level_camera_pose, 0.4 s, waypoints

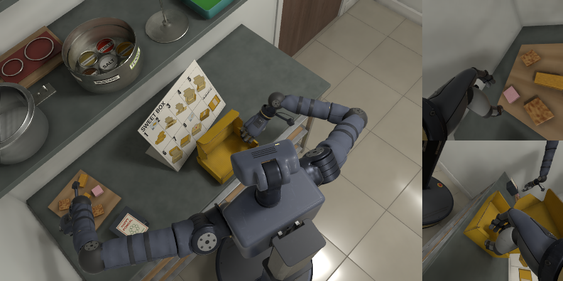R 54 1483 760, -23 97 9, -66 -9 -75, 27, tips 15 26 124, 21 68 125, 4 68 125, -13 68 121, -27 70 109. L -683 1478 382, 6 100 -1, 95 -5 31, 58, tips 15 -11 124, 24 -83 125, 6 -83 125, -10 -41 66, -21 -39 60. Base. Camera 2392, -8 89 45, 100 9 0
R513871440477597509434491425027t500500500i500500500m500500500r500500500l500500500 L329869345506600499595495531058t500500500i500500500m500500500r500500500l500500500 B500500500

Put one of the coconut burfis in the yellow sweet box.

R514871440477597509434491425027t500499500 L330869351500600500591500542057
